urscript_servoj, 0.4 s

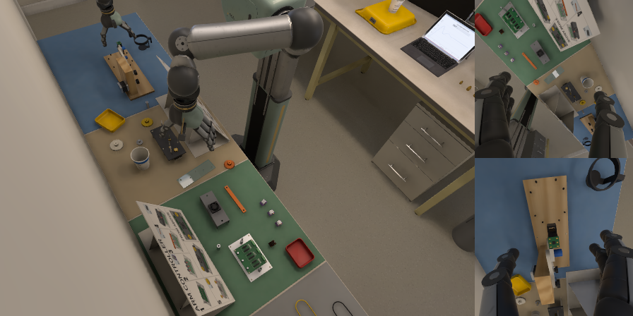R joints 103 67 -122 84 -73 8 -73, 481 -524 1067, -6 0 -100, -100 2 6, 115, tips 0 -67 147, 23 78 145, 0 65 148, -23 79 144. L joints 144 36 -144 86 -78 42 -96, 559 363 1364, 0 0 -100, 77 -63 0, 126, tips 0 76 145, 23 -74 147, 0 -74 147, -23 -74 147. Torso joints 938. Base. Camera 801 884 2160, -35 -41 -84, -84 54 8
servoj([1.7907, 1.1759, -2.1362, 1.4650, -1.2754, 0.1370, -1.2668]) # right
rq_move(23) # right
set_thumb([0.000, -0.067, 0.147]) # right
set_index([0.023, 0.078, 0.145]) # right
set_middle([0.000, 0.065, 0.148]) # right
set_ring([-0.023, 0.079, 0.144]) # right
servoj([2.5159, 0.6227, -2.5109, 1.4941, -1.3697, 0.7366, -1.6671]) # left
rq_move(0) # left
set_thumb([0.000, 0.076, 0.145]) # left
set_index([0.023, -0.074, 0.147]) # left
set_middle([0.000, -0.074, 0.147]) # left
set_ring([-0.023, -0.074, 0.147]) # left
set_torso([0.938])
set_base([0.000, 0.000, 0.0000])

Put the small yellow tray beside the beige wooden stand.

servoj([1.7870, 1.1654, -2.1275, 1.4594, -1.2776, 0.1386, -1.2265]) # right
rq_move(1) # right
set_thumb([0.000, -0.073, 0.145]) # right
set_index([0.023, 0.072, 0.147]) # right
set_middle([0.000, 0.071, 0.147]) # right
set_ring([-0.023, 0.072, 0.147]) # right
set_base([0.000, 0.000, 0.0003])
